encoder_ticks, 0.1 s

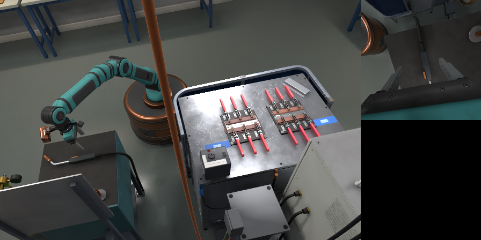R joints 45 34 46 11 106 61, 709 -601 225, 5 20 -98, 97 -24 0, 90. Base. Camera 1705 -377 1340, -60 20 -77, 42 90 -9
2565,2436,2566,2170,3254,2742,90,0,0,2048

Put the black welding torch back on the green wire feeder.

done
